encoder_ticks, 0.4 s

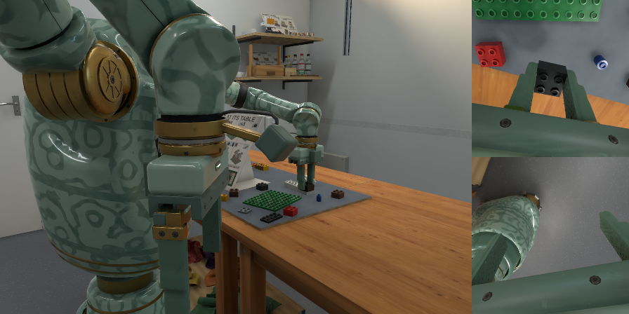R joints 13 137 -23 144 124 -50 46, 293 -372 206, 0 0 -100, 0 -100 0, 110. L joints 75 77 -81 115 -130 93 -30, 417 382 82, 1 -1 -100, 67 74 0, 30. Torso joints 257. Base. Camera 391 -685 386, -18 96 -20, 98 18 -1
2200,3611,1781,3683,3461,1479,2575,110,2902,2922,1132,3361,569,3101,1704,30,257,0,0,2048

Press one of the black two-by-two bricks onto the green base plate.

2199,3611,1782,3683,3462,1478,2575,110,2901,2923,1132,3361,570,3100,1704,21,257,30,-37,2157
